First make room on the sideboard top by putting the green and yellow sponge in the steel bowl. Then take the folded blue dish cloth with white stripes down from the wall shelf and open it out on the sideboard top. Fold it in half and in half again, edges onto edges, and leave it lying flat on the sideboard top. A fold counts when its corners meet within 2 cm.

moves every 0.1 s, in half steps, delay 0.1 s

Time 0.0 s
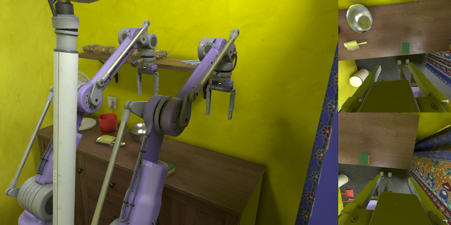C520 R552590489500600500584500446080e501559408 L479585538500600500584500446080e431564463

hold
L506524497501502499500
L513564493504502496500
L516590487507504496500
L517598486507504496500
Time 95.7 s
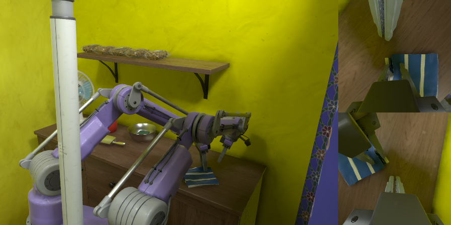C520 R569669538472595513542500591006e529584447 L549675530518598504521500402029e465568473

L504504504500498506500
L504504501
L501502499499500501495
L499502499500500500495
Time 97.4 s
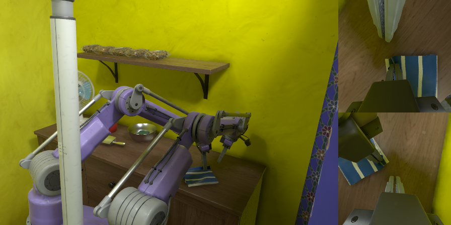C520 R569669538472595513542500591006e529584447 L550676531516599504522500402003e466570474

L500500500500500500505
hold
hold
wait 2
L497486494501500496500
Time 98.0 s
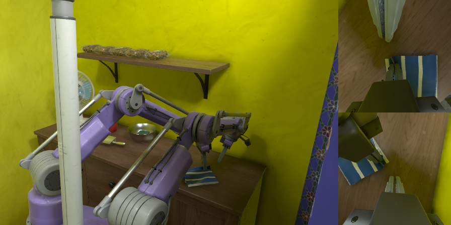C520 R569669538472595513542500591006e529584447 L550676531516599504522500402003e466570474

L496470487503502489500
L493462479504502484500
L491458475503500483500
L493456468503500480500
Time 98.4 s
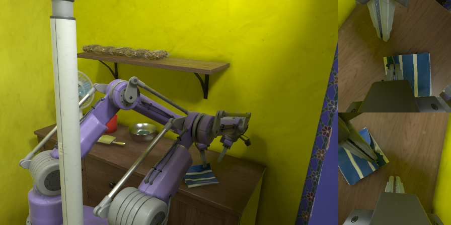C520 R569669538472595513542500591006e529584447 L549668526526596506521500402003e460561470

L493456465504500479500
L491458458504500479500
L491460455504500479500
L491464452504500479500
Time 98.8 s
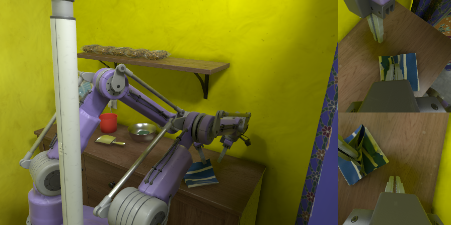C520 R569669538472595513542500591006e529584447 L547659518541591509522500402003e451550462

L493472453504500482500
L496484470501500490500
hold
hold
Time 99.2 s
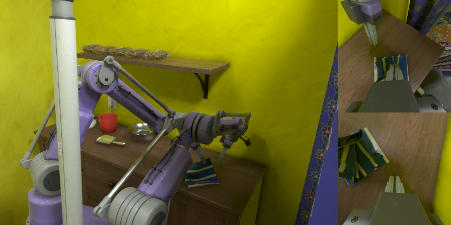C520 R569669538472595513542500591006e529584447 L546654511549587511522500402003e446545458

hold
L500500500
R494500500500496500504
R482500499499484499500
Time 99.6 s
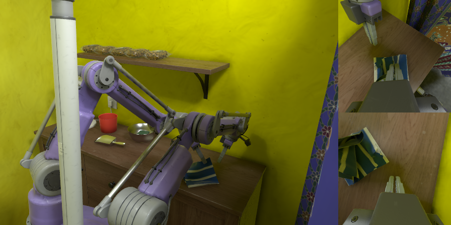C520 R568669538472595513541500591006e529584447 L546655511548587511522500402003e446545458

R469500497500472497507
R462498496500468497500
R460498495499466496504
R462500496499466496500
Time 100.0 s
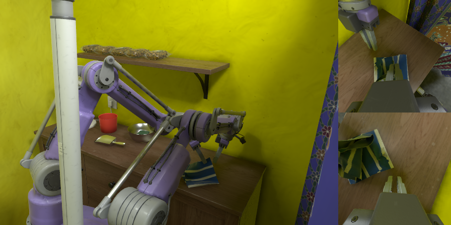C520 R560669537472596506519499598017e525582448 L546655511548587511522500402003e446545458

R462502496499466499500
R459506493499466499500
R456510493500466497500
R453514490500466497500
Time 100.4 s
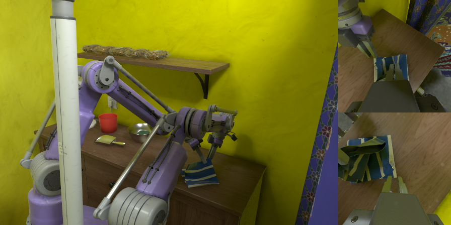C520 R552670536473596498493500600017e521580450 L546655511548587511522500402003e446545458

R456516490499470499500
R475510494499482499500
hold
hold
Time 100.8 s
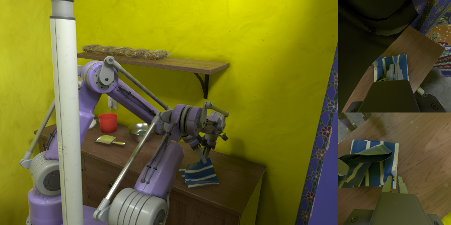C520 R546672535475597494478500598017e518579451 L546655511548587511522500402003e446545458

R500502500 L501500499
R500510500500502506500 L501502493
R500518500500502508500 L503504486
R501518499
R500514500
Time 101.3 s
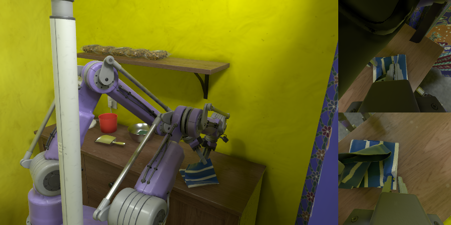C520 R546675534471596494479500598017e520581451 L546655509548587511522500402003e447545457

R499506504
R499502507
R499498507
R499496507
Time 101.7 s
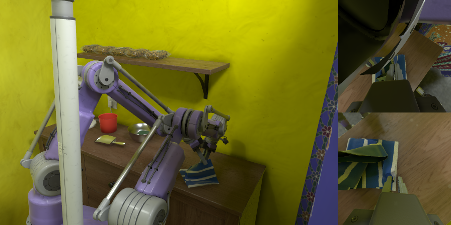C520 R545676535471596494479500598017e520583452 L546655509548587511522500402003e447545457

R499496507
R500498506
hold
R501500501
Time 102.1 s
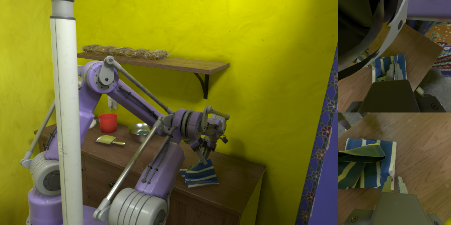C520 R545676537471596494479500598017e520584452 L546655509548587511522500402003e447545457

hold
hold
R500502497499500501495
R500502494
R501502493500498500500
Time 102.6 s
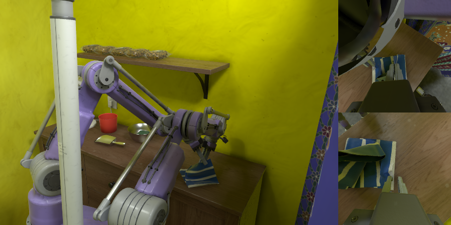C520 R545676536471595494479500598017e520584452 L546655509548587511522500402003e447545457

R501500493
R501500496500500500497
hold
R500500500500500500497
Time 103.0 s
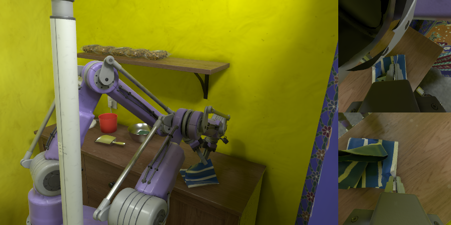C520 R546676535471596494478500598007e520583452 L546655509548587511522500402003e447545457

R500500500500502500500
R504492501497510500500
R510486504494520497500
R513488504493528496497
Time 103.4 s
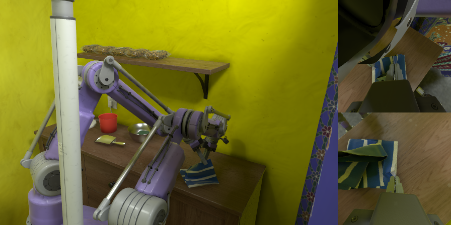C520 R546675535471595494484501599002e520583452 L546655509548587511522500402003e447545457

R514494506493530499500
R514498506493530499500
R516502504492530497505
R516508504492530497500
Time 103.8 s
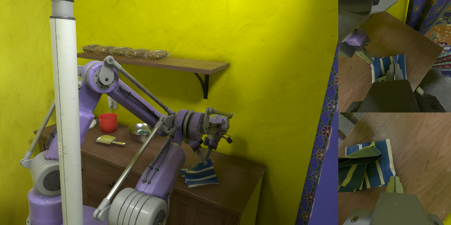C520 R549674537472596495506507600001e521585452 L546655509548587511522500402003e447545457

R513510504494526497500
R507508504499514499500
R503502503500504500500
R500500500
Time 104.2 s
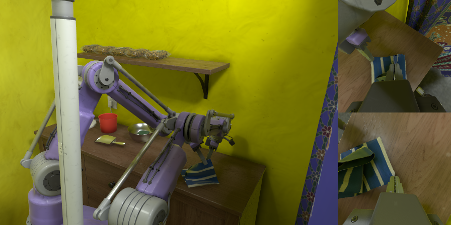C520 R552675538472596496521510597002e522587452 L546655509548587511522500402003e447545457

hold
hold
hold
R501504501504508499510 L503502508
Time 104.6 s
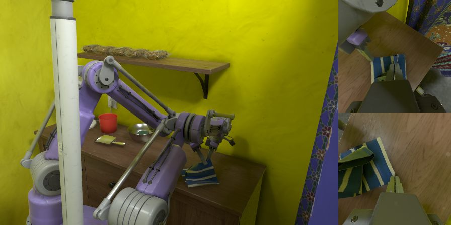C520 R552675537472596496521510597002e522586452 L546655509548587511522500402003e447545457

R501506504508518497512 L503504517
R503506508510520499500 L504504521500500503500
R504502510510518499500 L504506521
R504502507508514497500 L504508521500502503500
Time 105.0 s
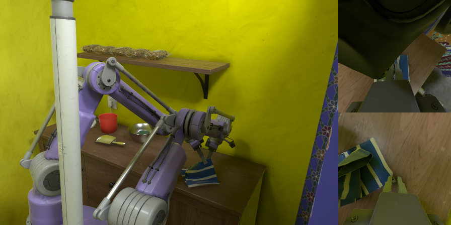C520 R552676539474596506534503594014e522581450 L547656513547587511522500402003e448547459

R501500504507510499500 L503508520500502503500
R499500504 L504508518499500504500
R499500507 L504510518
R499502510 L504512518500500503500
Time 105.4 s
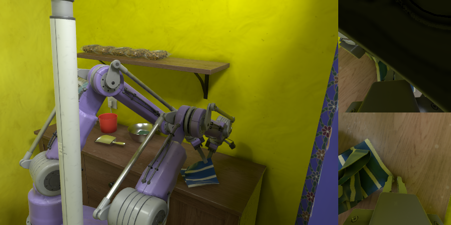C520 R552676540475596510539500592014e522580449 L548658518545589510521500402003e451549462

R499502507 L503512517500500503500
R499500507 L503512517
R499500507 L503510517500500503500
L503508511
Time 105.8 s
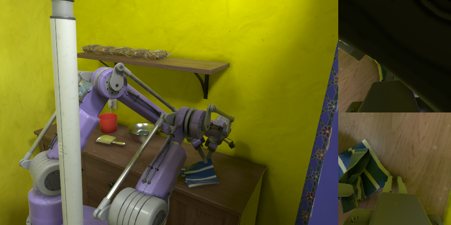C520 R552677542475596510538500592014e522581450 L549661521543590510521500402003e453552465

R499502501
R500502500
hold
hold
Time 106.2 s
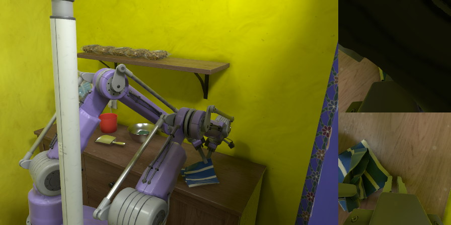C520 R552677542475596510538500592014e522582450 L549661522543590510521501402003e453552465

hold
R500502500 L496508516497500503500
L493518533497498506500
L494526537497498506500
L494528531499500507500
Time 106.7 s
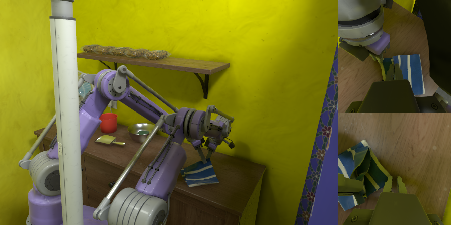C520 R552677542475596510538500592014e522582450 L548664526541591509522500402003e455556468

L494528525499500510500
L496528521497500508500
L499528516499500504500
L500524511500500503500
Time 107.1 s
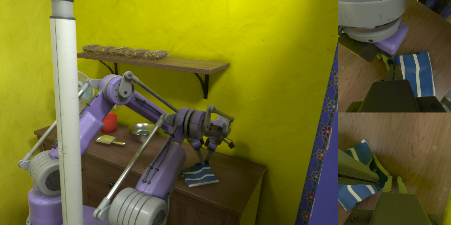C520 R552677542475596510538500592014e522582450 L547670532536593507522499402003e458561472

L500522508500500503500
L499520507500500503500
L499512504500500503500
hold
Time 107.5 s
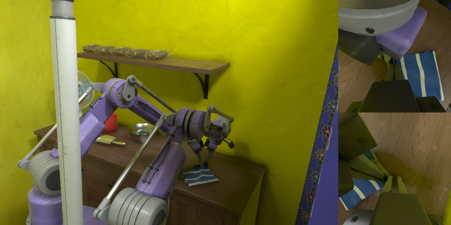C520 R552677542475596510538500592014e522582450 L547675533534594507522500402003e460564474

hold
hold
L501504501
L501510501
L501510501
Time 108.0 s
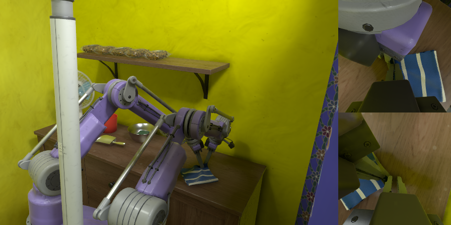C520 R552677542475596510538500592014e522582450 L547675533533594507522500402003e460564474

L501506501
R501500501 L500504500
R503496506500500500503
R507492513
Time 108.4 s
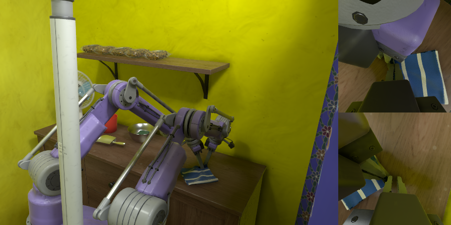C520 R552677542475596510538500592014e522582451 L547676533533594507522500402003e460564474

R514486514500504500510
R534472497497516497500
R554462477496528496504
R549468462494534494500
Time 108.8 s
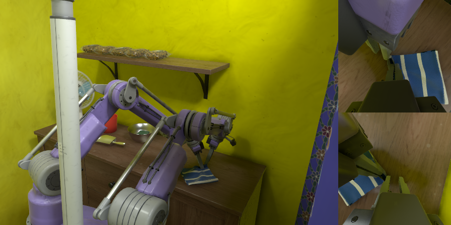C520 R558672543477597511546501589028e523581449 L547676534533594507522500402003e460564474

R535478450494536494504
R524486442494536494500
R522490438493536496505
R520490438493536496500
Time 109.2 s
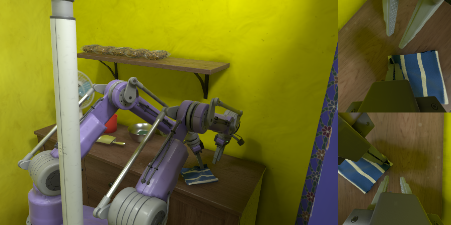C520 R565667531484598512568502573037e523569442 L547676533533594507522500402003e460564474

R515492439493534493504
R505494441493534493500
R496496442493536496500
R476500439493536496500
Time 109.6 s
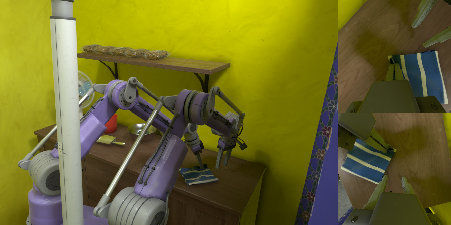C520 R567666518491599511585502552041e520559434 L547676534533594507522500402003e460564474

R456504437493534496503
R436508439493534496500
R432510447493534496500
R457506466494520497500
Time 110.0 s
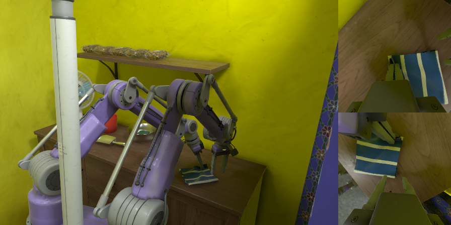C520 R557667504497600508596500527044e512550427 L547676533533594507522500402003e460565474

R486502489
hold
R501500501500500500500
hold
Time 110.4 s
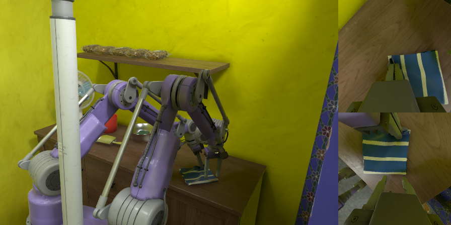C520 R553667501499600506598500521044e511549426 L547676534533594507522500402003e460564474

R500502500
R501518504496504499500
R500534508493506499500
R499534507494504500500
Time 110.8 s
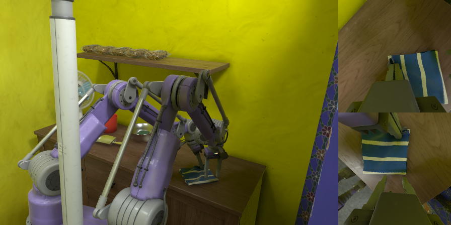C520 R553670502500600505598500519044e512551429 L547676533533594507522500402003e460564474

R501526501
R501520499
R500516500
R500512500
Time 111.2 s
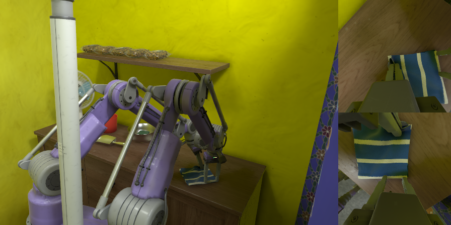C520 R553675502499600503598500518044e513554432 L547676533533594507522500402003e460564474

R500510500
hold
R500500500
R497490500
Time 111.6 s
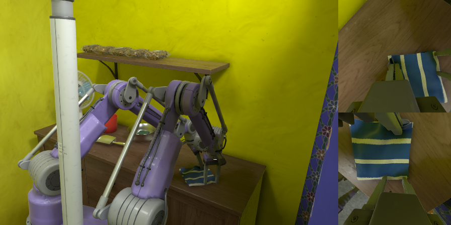C520 R553677502500600503598500518044e514554432 L547676533533594507522500402003e460564474

R493478499
R477482494
R465494490
R470508493
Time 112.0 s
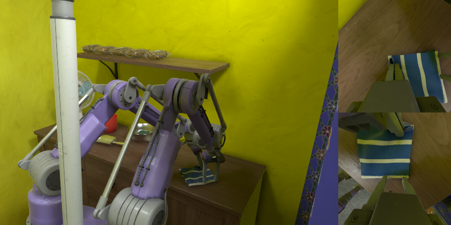C520 R550674501500600503598500518044e511551430 L547676533533594507522500402003e460564474

R486516497
R497518500
R500514500
R500508500
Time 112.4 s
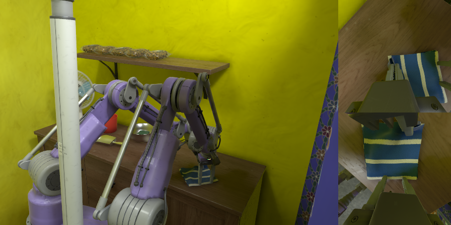C520 R547677501500600503598500518044e511552431 L547676533533594507522500402003e460564474

R500500500
R500488500
R503470500
R510454501
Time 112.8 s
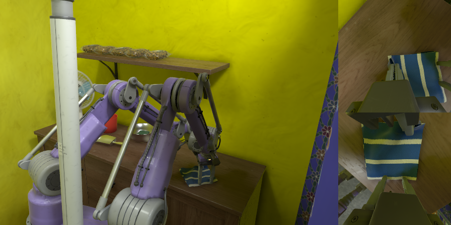C520 R546675500499600503598500518044e510551429 L547676534533594507522500402003e460564474

R517450500
R511468500
hold
hold
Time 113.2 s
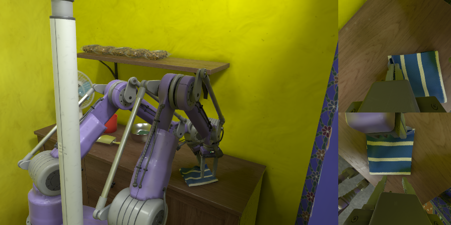C520 R549667500499600503598500518044e509548426 L547676533533594507522500402003e460564474

hold
R527494510506486503508 L503502500497500511490
R552488521510472507515 L501502501496500521510
R562488525510466507500 L501502504496500524500
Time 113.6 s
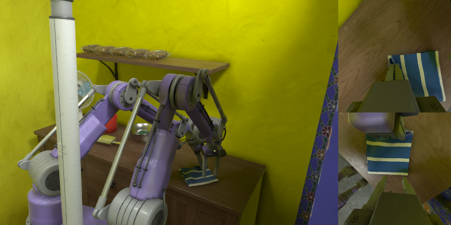C520 R554665503496600506596502528053e512549427 L547676534526596506522500402003e462567475

R558490527511466506512 L500502508494500523500
R550492529511466506500 L499500507496500516500
R545494534511466506505 L500500506499500507500
R538498538511468506500 L503500506
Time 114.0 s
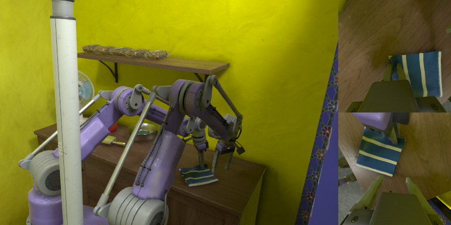C520 R566663509489599512585503553070e519555429 L547676535514599503522500402013e465571476

R531500542511468506505 L507500507
R526502545510466507500 L509500508
R523504548511466508505 L509500508
R521506549513466507500 L509502508
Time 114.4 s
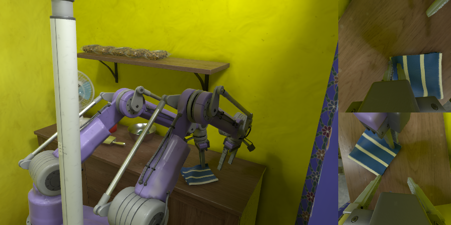C520 R572664519480597516569502573080e525564435 L549676537514599503522500402013e466573477

R521506547511470506500 L509502508
R511504528506482503500 L509500508500500503500
L507500510500500506500
R500500500 L506500508499500507500
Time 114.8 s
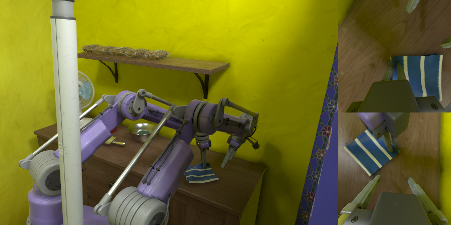C520 R575664526475595517557500582080e529571439 L550676539512599503522500402013e468577478

L506500508499500507500
R501500501500500500500 L504502507499500507500
L500504506
L500500506
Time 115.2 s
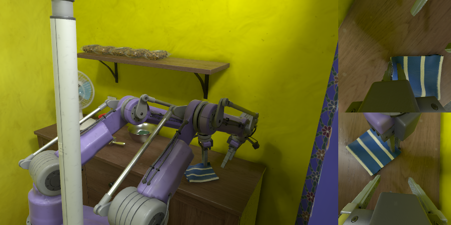C520 R575664526475595518557500582080e529572439 L551677540507600502522500402013e470581479

R499500499 L500490506501500496500
L497476506503500489500
L490464504504500484503
L483450503504500479500
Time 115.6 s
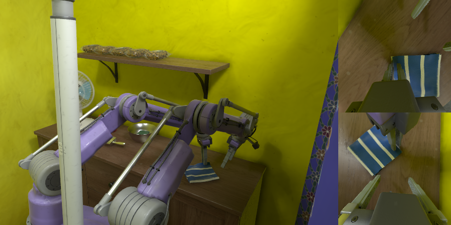C520 R575664526475595518557500582080e529572439 L550672542514599503522500402015e466575478

L477446500504500476500
L483466500504500484500
L494490500
hold
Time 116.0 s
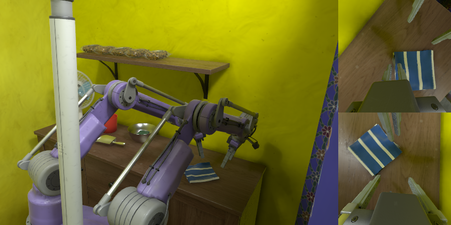C520 R574664526475595518557500582080e529572439 L547664542526596506522500402016e460565475

hold
hold
hold
L511522494497500503500
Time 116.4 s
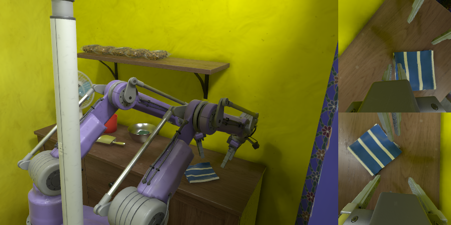C520 R575664526475595518557500582080e529572439 L547664542525597506522500402016e460565475

L521542490496502507500
L517540491497502508500
L507528496
L501518496499500504500
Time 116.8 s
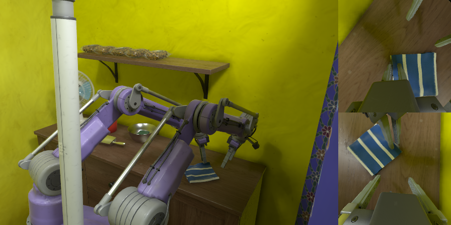C520 R575664526475595518557500582080e529571439 L550672540521598504521499402016e464571477

L501512496500500506500
L503510494500500506500
L501510496
L500508497499500501500
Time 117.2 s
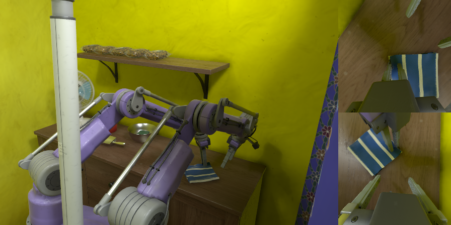C520 R575664526475595518557500582080e529571439 L551675539518598503521500402016e466574477

L500506500
hold
hold
hold
L500500500501498501504
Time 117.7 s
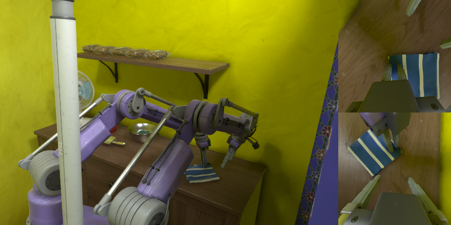C520 R575664526475595518557500582080e529571439 L551676539517598503521499402016e466575478

L499500501501498501508
L499500504
hold
L500500503
